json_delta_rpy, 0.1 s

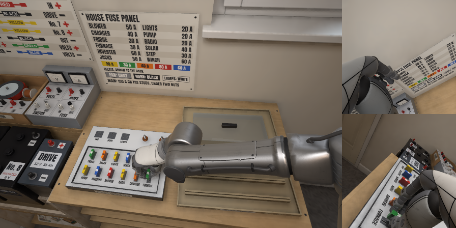R 541 -83 73, 1 6 -100, 10 99 6, 3, tips 17 40 134, 25 58 136, 7 58 135, -11 46 60. L 688 69 619, 0 0 -100, -100 0 0, 104, tips 9 10 133, 25 -112 135, 7 -113 135, -11 -113 131. Base. Camera 257 -187 711, 65 4 -76, 2 -100 -3

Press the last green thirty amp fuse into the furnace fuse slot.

{"right": {"position": {"x": -0.7, "y": 0.1, "z": -2.3}, "rotation": {"roll": 0.1, "pitch": 0.3, "yaw": -0.2}, "grip": 0.00}}
